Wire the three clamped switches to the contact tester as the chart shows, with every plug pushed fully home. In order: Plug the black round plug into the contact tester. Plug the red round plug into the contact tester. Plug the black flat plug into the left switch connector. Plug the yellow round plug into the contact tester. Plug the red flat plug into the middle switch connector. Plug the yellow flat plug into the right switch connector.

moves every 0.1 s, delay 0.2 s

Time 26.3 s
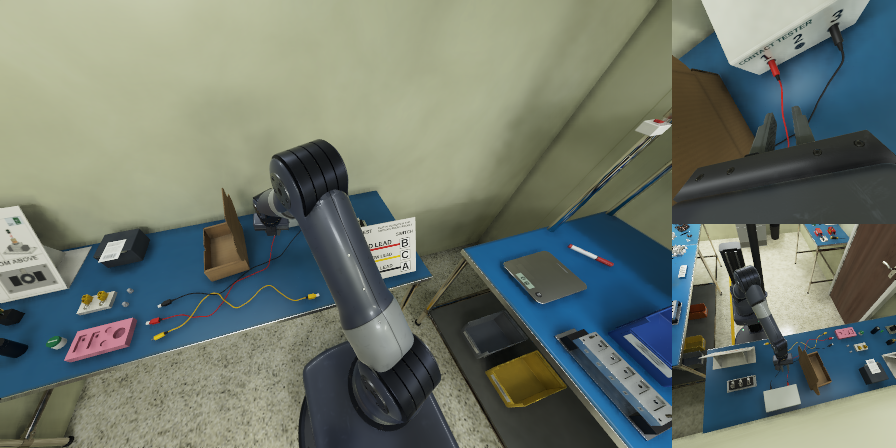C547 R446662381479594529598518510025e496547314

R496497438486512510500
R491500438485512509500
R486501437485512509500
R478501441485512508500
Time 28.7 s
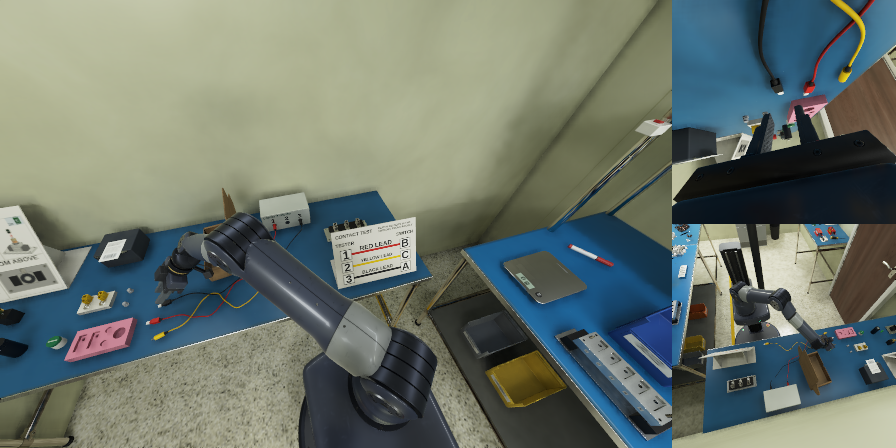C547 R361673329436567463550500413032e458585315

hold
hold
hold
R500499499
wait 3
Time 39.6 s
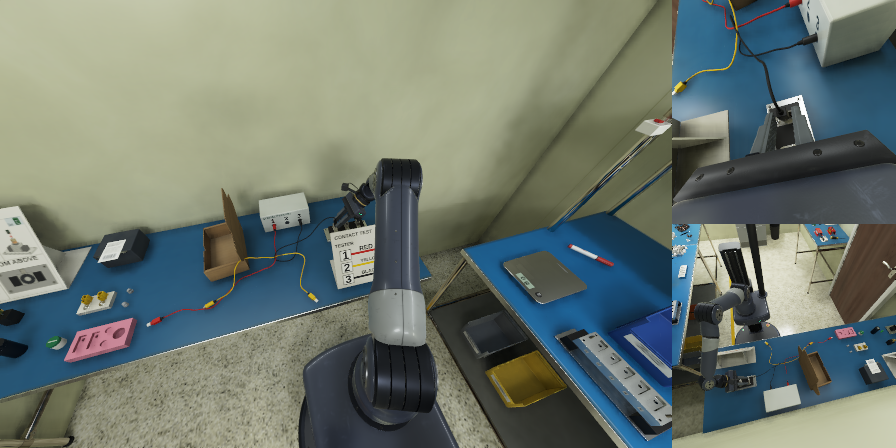C547 R503671406435573481472500596024e536576350

R510476501
R501469495501499499500
R488467488501499498497
R472470482501498496500
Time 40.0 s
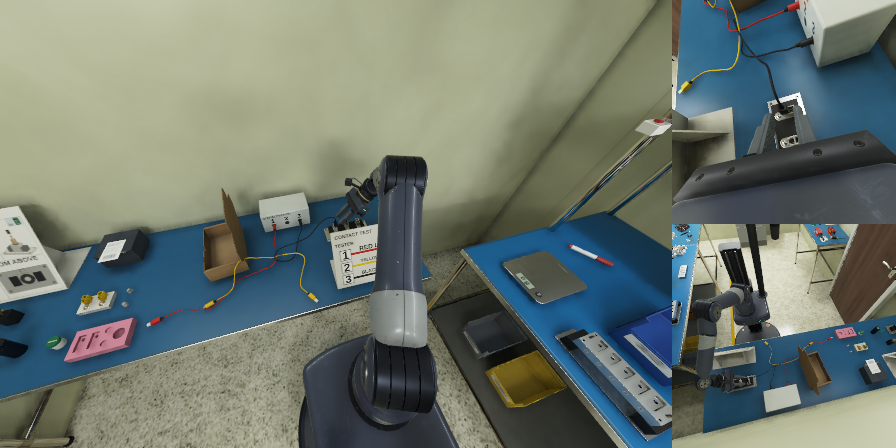C547 R507663407435574482473500596029e537570346

R461477478502497495500
R453487473503497494500
R450497469503497493500
R450503466503497493500
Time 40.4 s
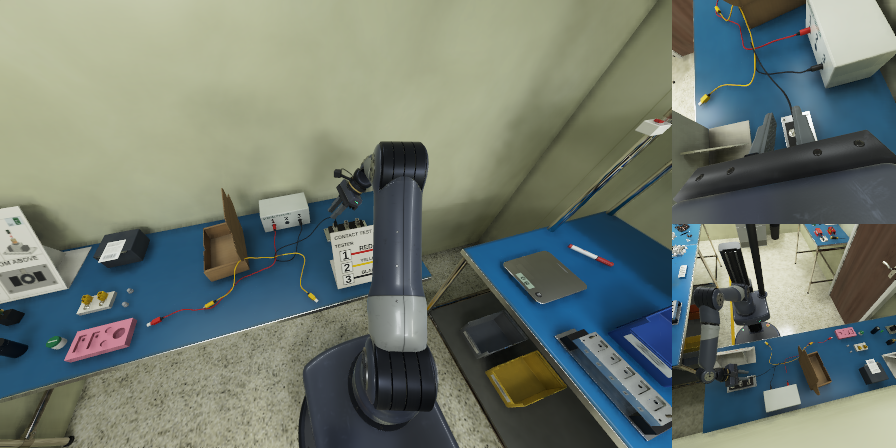C547 R493652399441579482470499595026e527558337

R451504464504497493500
R452504461505497494500
R455504458505498495500
R458503454506498496500
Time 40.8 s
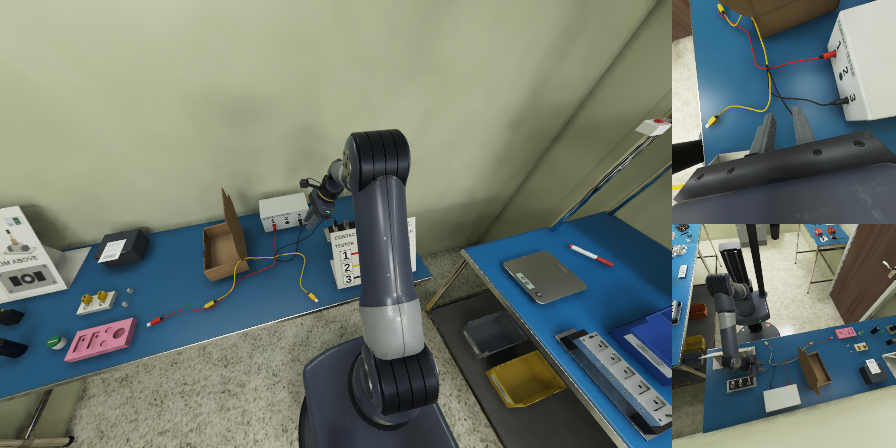C547 R471653384450585484465497594026e514550327

R461503451506498497500
R462505451506498498500
R463507452506499499500
R465508449506499500500
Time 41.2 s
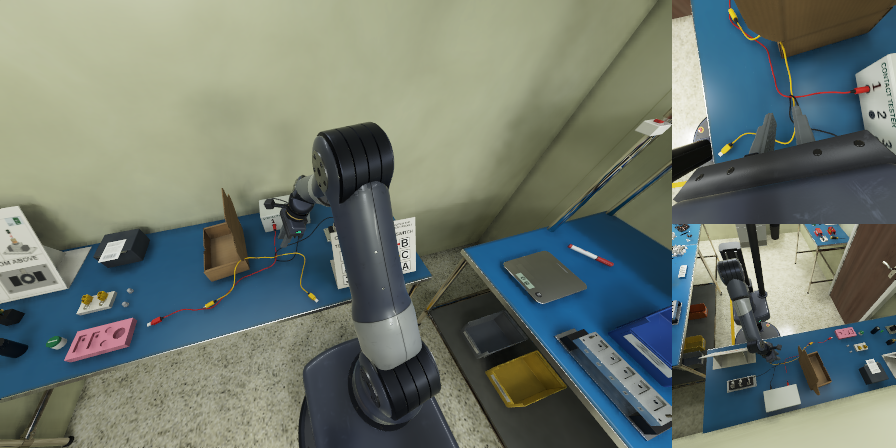C547 R452655364456589491462491592026e505543314

R467509446506500500500
R468509447504500500500
R467508451503499500500
R462511460499498498500
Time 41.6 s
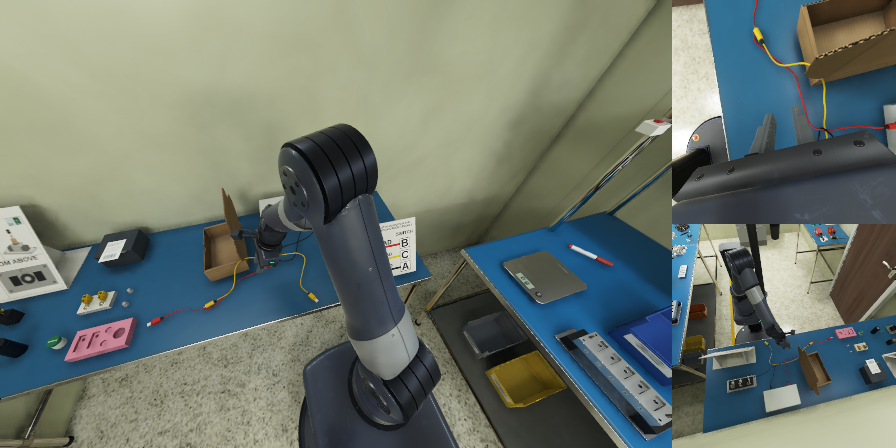C547 R436659342457590499462483591026e497540302

R456514470495497497505
R451518484493496495500
R451520496492496494500
R458519505492497495500
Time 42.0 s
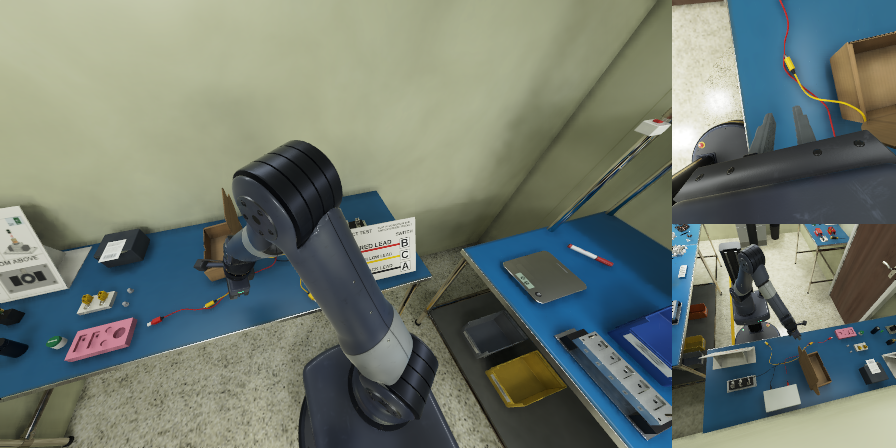C547 R418665326461592495458487590031e483547300

R467517509494498496500
R479512509497499498500
R488508506499499499504
R495503503
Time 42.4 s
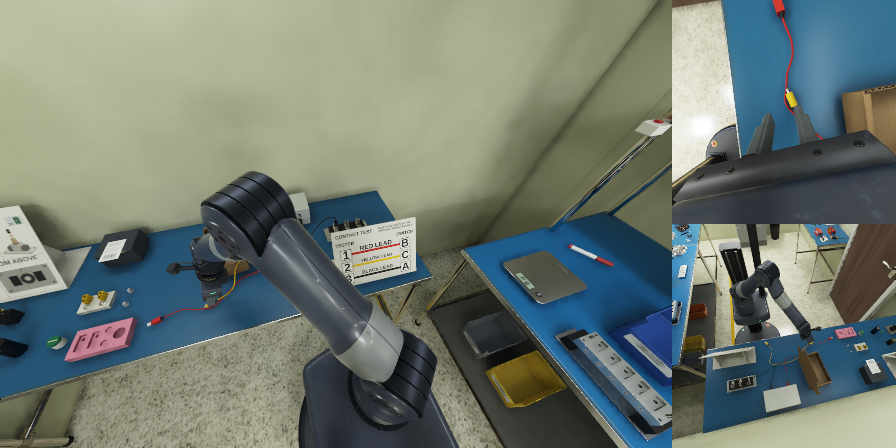C547 R401673328469594484454499589031e471560306

hold
R501498500500500500497
hold
hold
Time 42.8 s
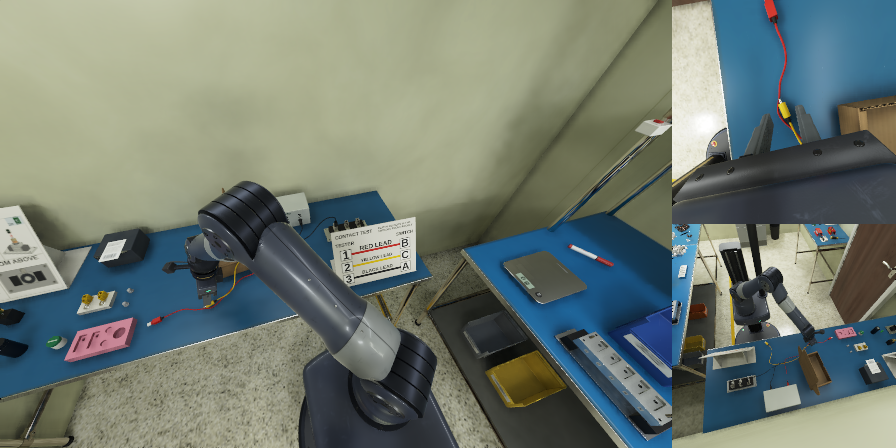C547 R399675329470594484453500588035e470562307

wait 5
R502499500
hold
hold
hold
